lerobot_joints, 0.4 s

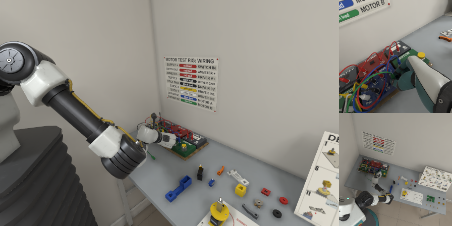R joints -24 37 88 -22 -47 158, 342 -563 49, 73 -8 -68, -24 -96 -14, 1, tips 15 35 125, 16 57 126, 7 45 63, -10 43 56, -22 42 51. Torso joints 452. Base. Camera -463 -476 580, 91 -11 -41, -15 -99 -7
{"j1.pos": -23.9, "j2.pos": 37.5, "j3.pos": 87.7, "j4.pos": -21.9, "j5.pos": -46.8, "j6.pos": 158.4, "grip.pos": 1, "thumb_x.pos": 14.9, "thumb_y.pos": 35.2, "thumb_z.pos": 124.6, "index_x.pos": 16.1, "index_y.pos": 57.0, "index_z.pos": 126.1, "middle_x.pos": 6.7, "middle_y.pos": 44.8, "middle_z.pos": 62.8, "ring_x.pos": -10.1, "ring_y.pos": 43.2, "ring_z.pos": 55.8, "little_x.pos": -21.6, "little_y.pos": 41.8, "little_z.pos": 50.6, "t1.pos": 451.9, "forward.pos": 0.0, "left.pos": 0.0, "turn_left.pos": 0.0}

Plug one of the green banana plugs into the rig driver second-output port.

{"j1.pos": -28.3, "j2.pos": 40.2, "j3.pos": 94.8, "j4.pos": -21.5, "j5.pos": -53.9, "j6.pos": 156.0, "grip.pos": 21, "thumb_x.pos": 15.0, "thumb_y.pos": 21.5, "thumb_z.pos": 123.7, "index_x.pos": 14.7, "index_y.pos": 70.7, "index_z.pos": 125.4, "middle_x.pos": 6.7, "middle_y.pos": 43.8, "middle_z.pos": 67.3, "ring_x.pos": -10.1, "ring_y.pos": 41.3, "ring_z.pos": 58.8, "little_x.pos": -21.6, "little_y.pos": 40.3, "little_z.pos": 54.1, "t1.pos": 452.0, "forward.pos": 0.2, "left.pos": -0.1, "turn_left.pos": 0.0}
